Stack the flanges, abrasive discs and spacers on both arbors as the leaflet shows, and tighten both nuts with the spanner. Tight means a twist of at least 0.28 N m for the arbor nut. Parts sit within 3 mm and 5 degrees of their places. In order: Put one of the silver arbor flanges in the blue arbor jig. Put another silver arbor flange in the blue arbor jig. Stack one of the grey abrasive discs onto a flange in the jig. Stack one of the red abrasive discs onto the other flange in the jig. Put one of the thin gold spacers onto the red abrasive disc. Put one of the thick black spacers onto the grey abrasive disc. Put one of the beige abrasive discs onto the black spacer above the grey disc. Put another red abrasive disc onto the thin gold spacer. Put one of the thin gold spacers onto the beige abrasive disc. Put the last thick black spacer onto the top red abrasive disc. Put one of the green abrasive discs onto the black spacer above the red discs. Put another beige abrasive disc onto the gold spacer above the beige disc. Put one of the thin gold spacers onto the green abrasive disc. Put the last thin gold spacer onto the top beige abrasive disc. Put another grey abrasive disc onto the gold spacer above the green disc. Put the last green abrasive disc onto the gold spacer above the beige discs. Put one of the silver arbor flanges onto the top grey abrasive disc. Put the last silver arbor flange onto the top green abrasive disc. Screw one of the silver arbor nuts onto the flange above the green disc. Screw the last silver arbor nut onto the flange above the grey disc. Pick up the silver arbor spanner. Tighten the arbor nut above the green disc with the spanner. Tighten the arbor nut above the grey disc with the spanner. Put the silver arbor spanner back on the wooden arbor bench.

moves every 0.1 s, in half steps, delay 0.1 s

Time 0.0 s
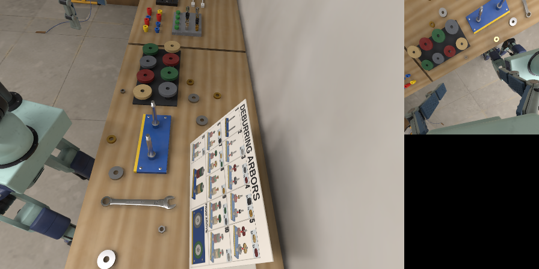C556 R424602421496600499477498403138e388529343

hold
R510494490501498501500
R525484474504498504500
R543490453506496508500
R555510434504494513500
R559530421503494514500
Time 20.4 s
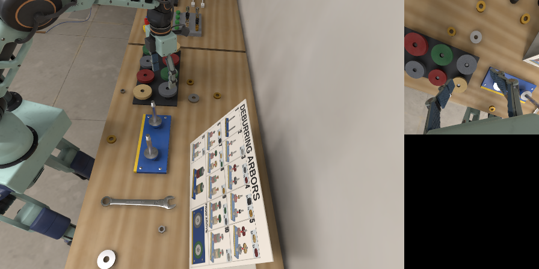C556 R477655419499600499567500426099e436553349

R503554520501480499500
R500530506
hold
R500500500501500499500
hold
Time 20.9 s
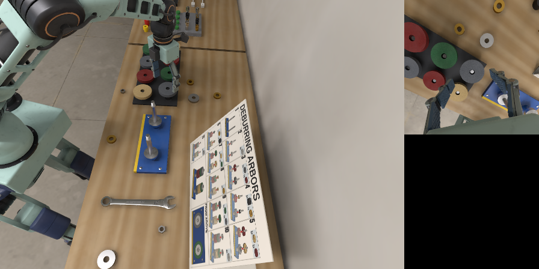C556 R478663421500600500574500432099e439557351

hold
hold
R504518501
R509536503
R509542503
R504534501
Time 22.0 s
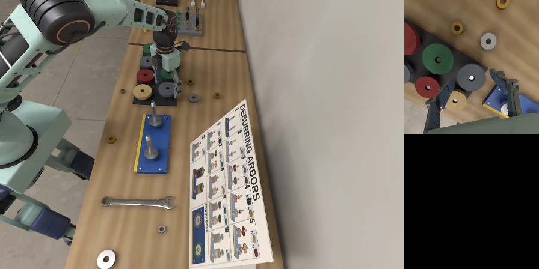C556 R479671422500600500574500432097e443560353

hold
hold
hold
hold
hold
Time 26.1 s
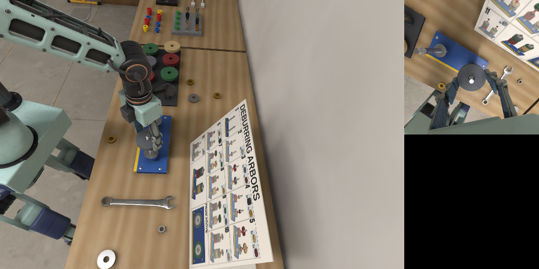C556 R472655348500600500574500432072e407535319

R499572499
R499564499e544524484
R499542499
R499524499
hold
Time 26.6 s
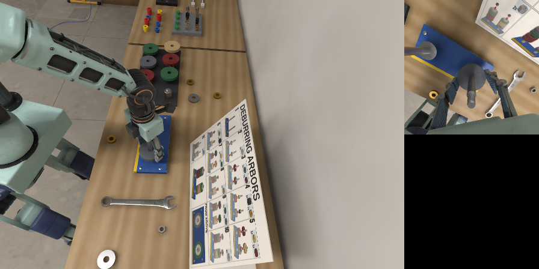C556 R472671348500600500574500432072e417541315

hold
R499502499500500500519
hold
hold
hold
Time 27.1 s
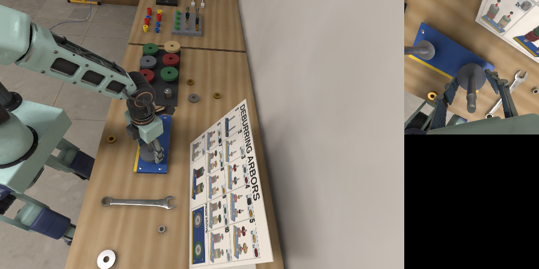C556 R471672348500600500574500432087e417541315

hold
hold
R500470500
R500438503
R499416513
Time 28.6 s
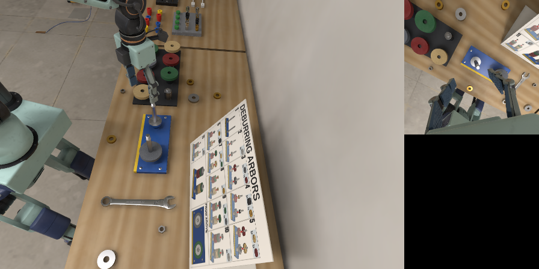C556 R463638390500600499573499432091e407534332

R479518602e556524532
R476524602e554526541
R479528599
R479534599
R479540597
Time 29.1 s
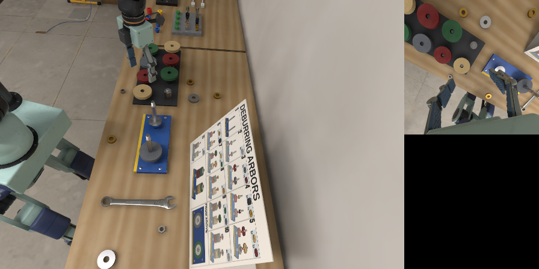C556 R458645417499600499574499432099e423542345

R482546594
R483552589
R483560584
R484568574
R490566551
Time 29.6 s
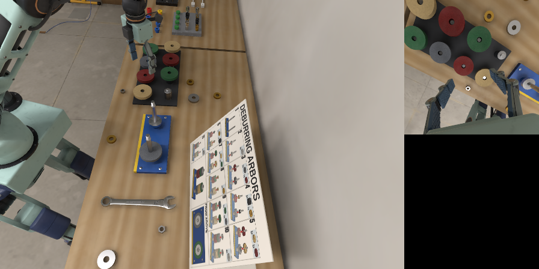C556 R453660441499600499573499432099e433555364

R495556528e519532527
R500534511
hold
hold
hold
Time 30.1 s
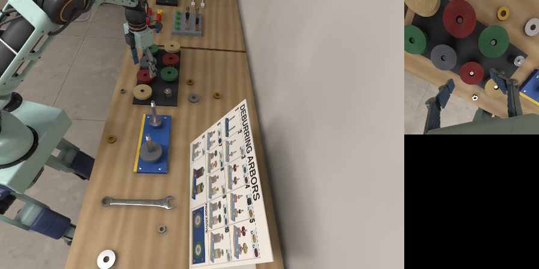C556 R452668445500600499574500432099e435559368

R500500500
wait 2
R500518500
R500536500
R500542500
R499534499
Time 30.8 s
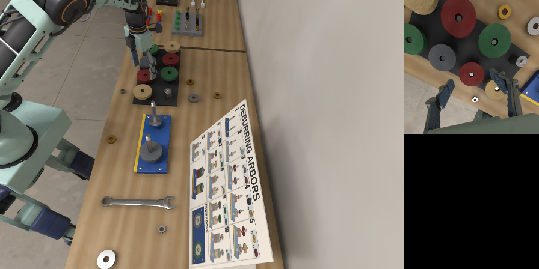C556 R452673445500600500574500432099e437562370

R500520497
R500508500
hold
R500498500500500500464
hold
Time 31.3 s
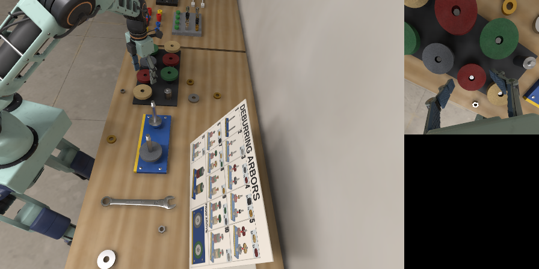C556 R452677445500600500574500432099e437563370

hold
hold
hold
hold
hold
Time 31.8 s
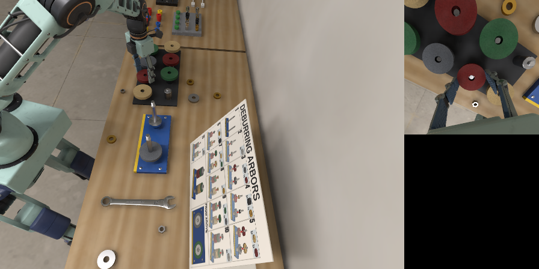C556 R452677445500600500574500432072e437563370

hold
hold
hold
R500470500
R501436499
R508412483
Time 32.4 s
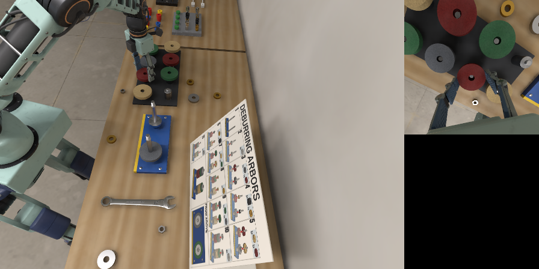C556 R452670445500600500574500432072e435559368

R513410463
R523418442e482456435
R528428427
R534442416
R534450410
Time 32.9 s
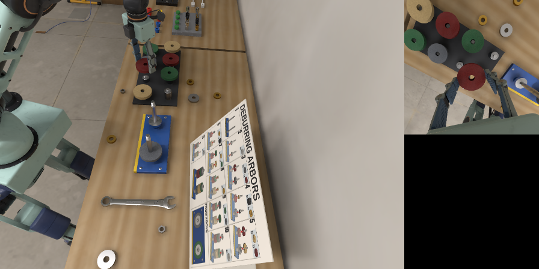C556 R459649428500600500574500432072e429547352

R537458407
R537464405
R538468403
R538472406e471480447
R533480417e478486457
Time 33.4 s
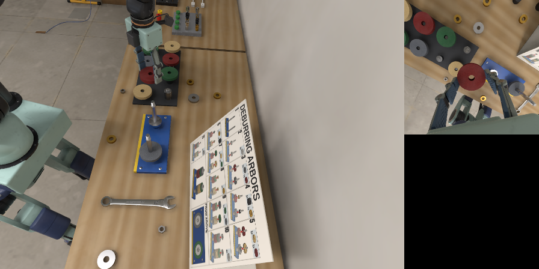C556 R468639402500600500574500432072e419539336

R524486437
R514492466
hold
hold
hold
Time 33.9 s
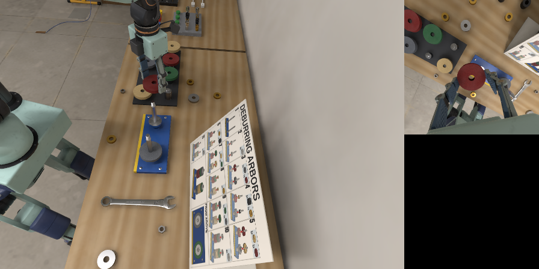C556 R472637394500600500574500432072e417538332

hold
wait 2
R500502472
R498506445
R498514439
R498526451
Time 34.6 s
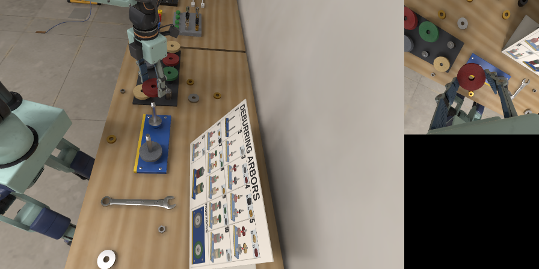C556 R471638386500600500574500432072e412536329

R498532473
R500534492
R500534500
R500534500
R500540500
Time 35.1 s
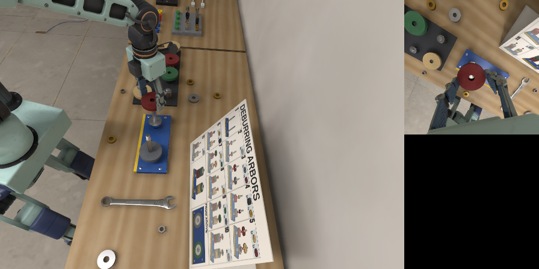C556 R471647381499600500574500432072e415537328

R500550500
R500564500
R500572500e542524499
R499572499
R499564499
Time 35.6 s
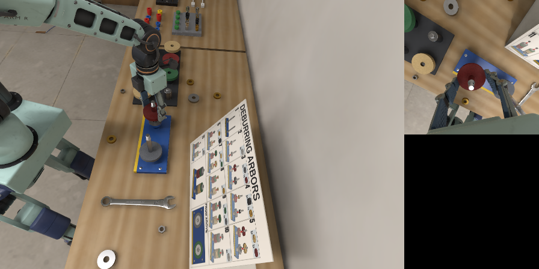C556 R471663381499600500574500432072e425543328

R499542499
R499522499
R499508499
hold
hold
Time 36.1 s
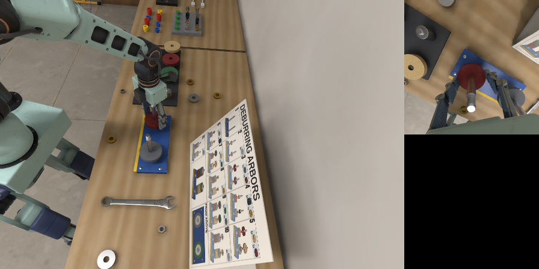C556 R471671381500600500574500432072e428545329

R500502497500500500519
hold
hold
R501500501
hold
hold
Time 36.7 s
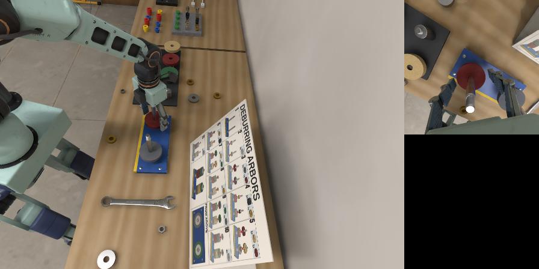C556 R471672381500600500574500432091e429545329

hold
hold
R496476499
R486456495
R459458482497500503500
R430474472493500507466
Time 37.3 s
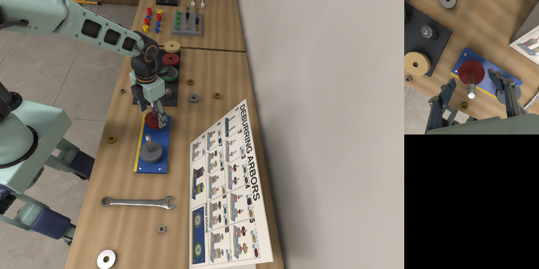C556 R467665379499600499574500432091e422541328

R416488466492500509500
R413498463490500510500
R413508463490500510500
R415516465490500510500
R416526466490500510500e480494503
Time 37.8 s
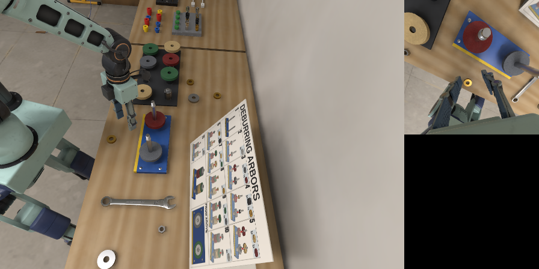C556 R443665370492599491573500432057e407534330

R426536470492500509500e501502501
R449542478493500507500
R472542489494500506500
R489526495
R496508499
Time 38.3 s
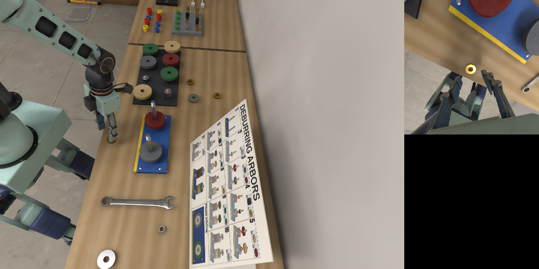C556 R431675365486598485574500432057e412536331

hold
hold
hold
hold
R504520501
R506540503
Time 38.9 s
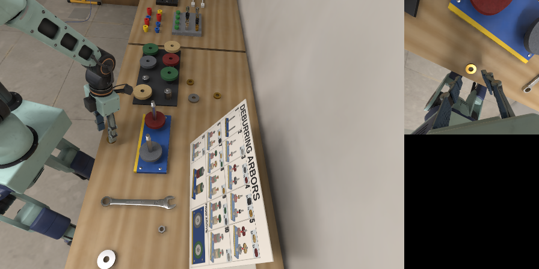C556 R431676365487598485573500432057e414537331

R506544503
R503536503
R501520501
hold
R500500500501500499490
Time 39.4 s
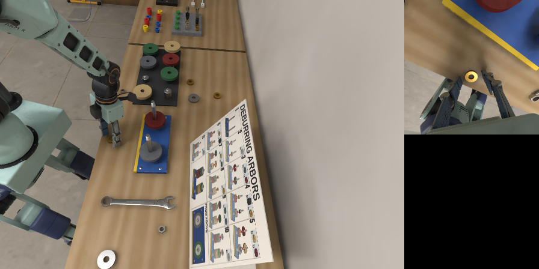C556 R432684366486598485574500432057e422541333

R500500500500500500490
R500500500500500500490
R500502500500500500471
hold
hold
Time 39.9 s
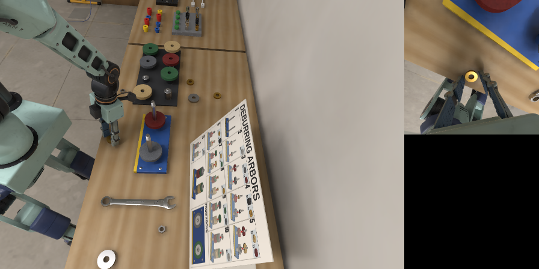C556 R432684366487598485574500432033e422541333

hold
hold
hold
hold
R501474499
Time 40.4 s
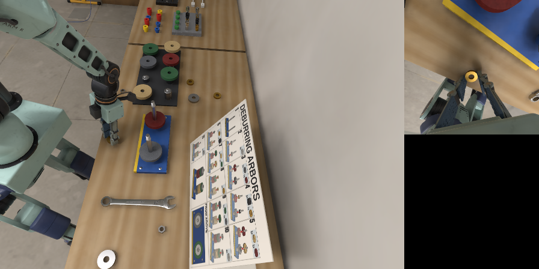C556 R432684366487598485574500432032e422541333

R503444500
R509418503
R519406507
R531404514
R541408518
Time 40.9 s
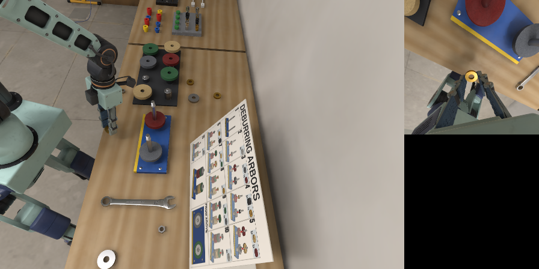C556 R436663367487598486573500432032e403532331

R553414523e483496497
R560420524e511504491
R568428527
R571436530
R563452527
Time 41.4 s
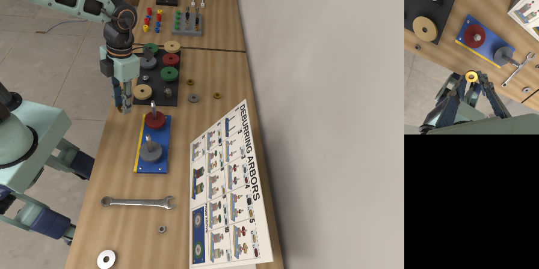C556 R453642374486598486574500432032e406533330

R551466522
R530482512
hold
hold
hold
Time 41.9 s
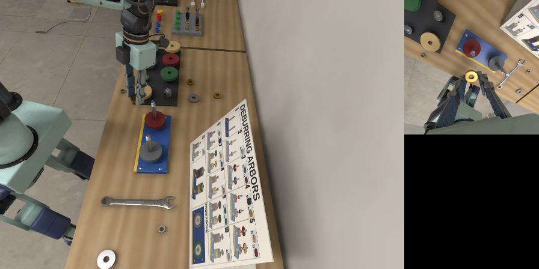C556 R460637377486598485574500432032e411535330

hold
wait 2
R517500508
R534502516
R543508519
R540510519
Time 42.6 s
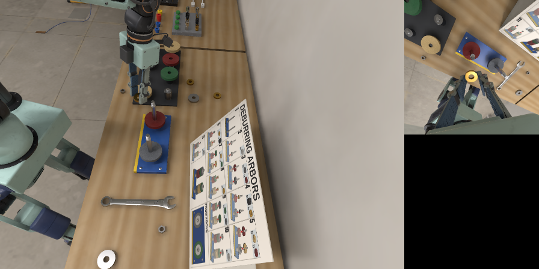C556 R464637379486598485574500432032e418539330

R534516516
R526524511
R514532505
R503536503
R500538500
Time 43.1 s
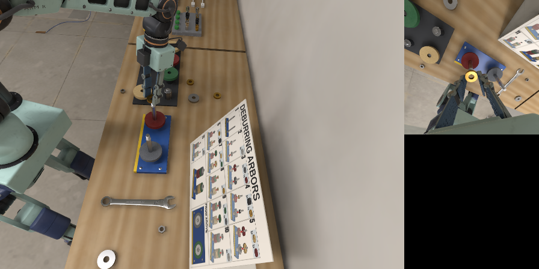C556 R471644382486598485574500432032e426544332

R500540500
R500554500e527518498
R500570500e532524498
R500576500e533528504
R499570501e530526507
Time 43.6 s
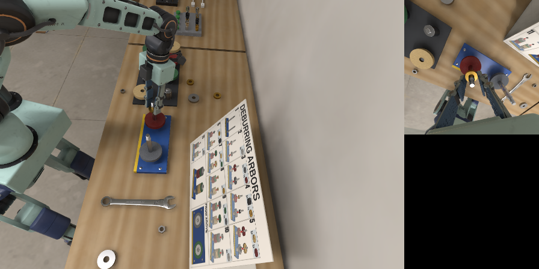C556 R471659382486598485574500432032e434550332

R500548500
R500526500
hold
hold
R500504500500500500517
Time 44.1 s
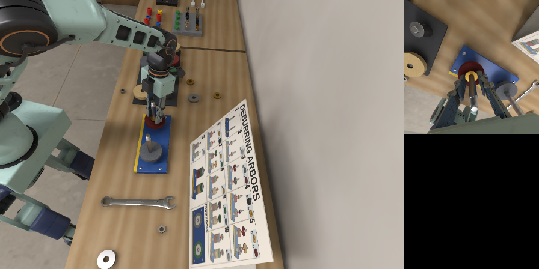C556 R471668382487598486574500432032e437552333

hold
hold
hold
hold
hold
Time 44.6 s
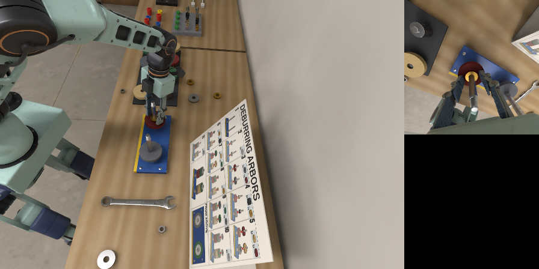C556 R471668382487598486574500432048e437552333

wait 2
R500474500
R500440500501500499500
R501412501504502496500
R510404507507504493500
R546426522510504493500
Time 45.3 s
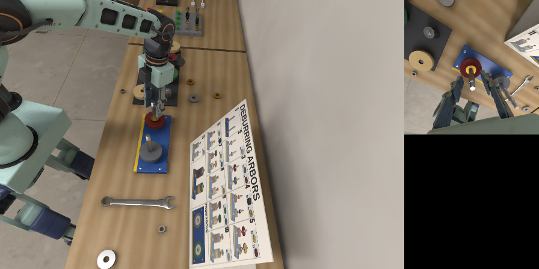C556 R472651383490599489573500431049e427544331

R580456535511506491500e524518501
R600486541511504491500e551538508
R604500536510504490500e555546515
R607508534510504490500
R607514531510504490508
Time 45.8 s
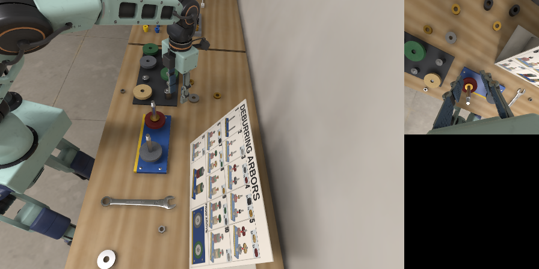C556 R498646392498600499570501428049e438554333

R608520529510504487500
R607526528510504487500
R607532528510504487500
R605538526510504487500
R601544525510504487500
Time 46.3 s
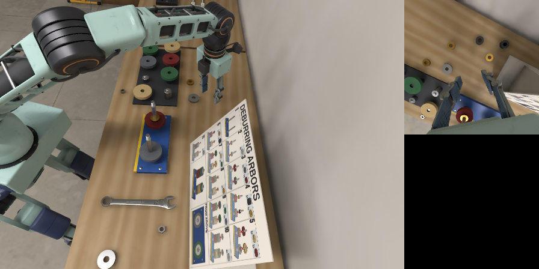C556 R526653399507599507567501426057e452571342

R597550524510504487500
R592564522510504487500
R580574518508504486500
R555574512505502489500
R533566507506502491500
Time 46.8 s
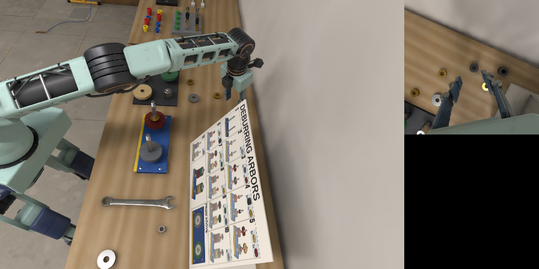C556 R548669404516598514565500424057e460592351

R514538503
R504514501
hold
R500502500
hold
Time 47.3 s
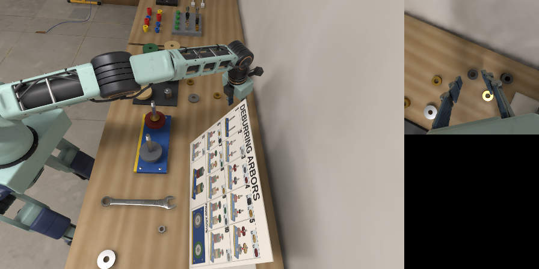C556 R550674405519597516564500423057e461594350

hold
hold
R506518503
R511538503
R509546503
R504536501
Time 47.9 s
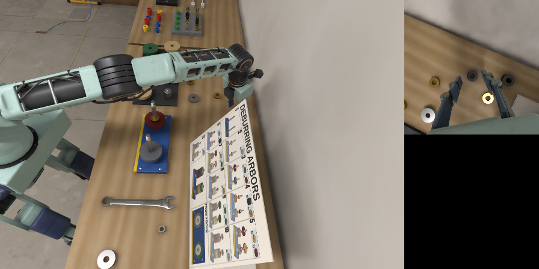C556 R551680405518597516564500423057e462599352

R501520501
hold
hold
R500500500500500500464
hold
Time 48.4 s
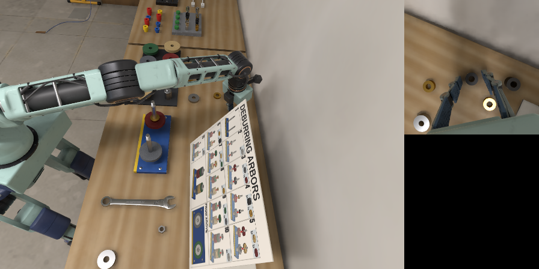C556 R551683405519597516564500423057e462601352

hold
hold
hold
hold
hold
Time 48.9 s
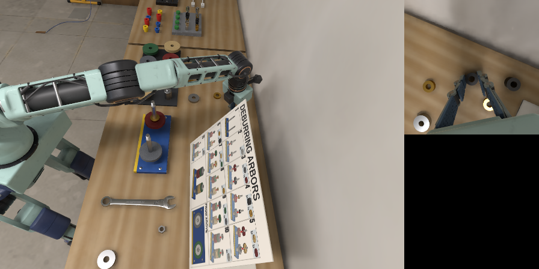C556 R551683405519597516564500423032e462601352

hold
hold
hold
R499470499500498500500e497486489
R496436496500496500500e495468485
R483412486500488500500
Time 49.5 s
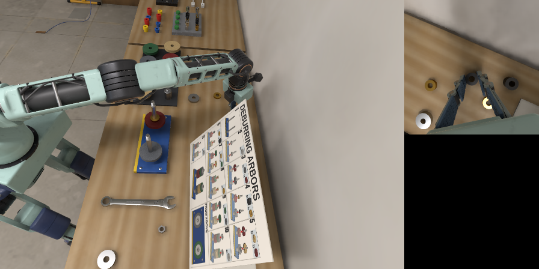C556 R551677405519597516565500424032e462597351

R468408478500480500500
R451410464500476500500
R438418454500476503500
R430434446500476503500
R424444443500476503500
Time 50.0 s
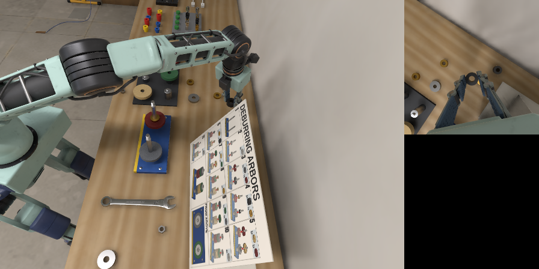C556 R537654395516597519579499439032e454573333

R418450441500476503500e450436419
R417456439500476503500
R415464438500474503500
R414468436500474503500
R414472436499476504500
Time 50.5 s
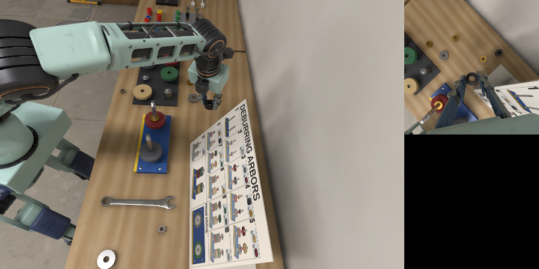C556 R514643378512597523591498459032e436556312

R413476435499476504500
R413480435500476503500e430470440
R414482434500476503500
R413484432500476503500
R414486436500476503500
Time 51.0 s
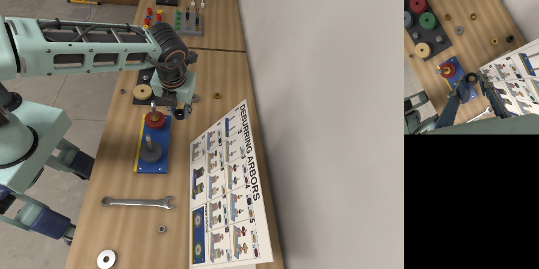C556 R490638360507597524598498480032e415546298

R425490445500480503500
R444494457500486503500
R468496478500492503500
R490498493500496503500
hold
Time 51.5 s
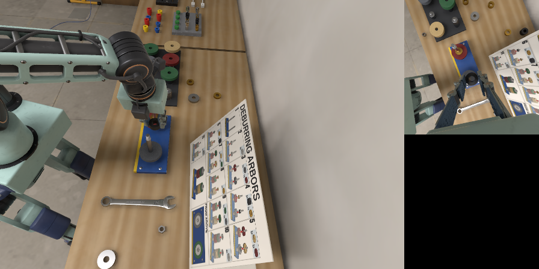C556 R478636351503597524600499491032e402544292

hold
hold
hold
hold
R484502490
R469508481
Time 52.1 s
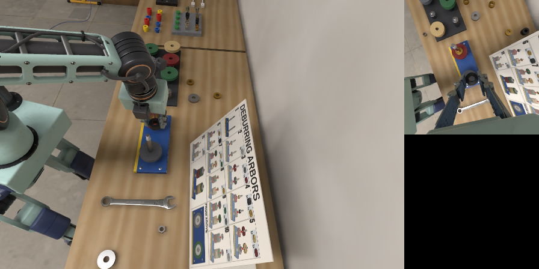C556 R478636351502597525600500491032e402544292

R469518481
R480528486
R490536493
R497538497
R500538500
